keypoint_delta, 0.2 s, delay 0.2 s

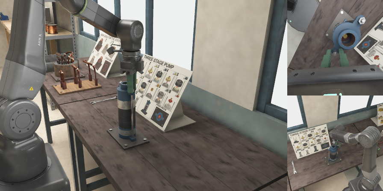R -45 363 986, 0 100 0, 32 0 95, 21. Base. Camera 606, 0 37 93, 100 0 0

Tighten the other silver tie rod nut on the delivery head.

R500500500522500500477500502 B500500500
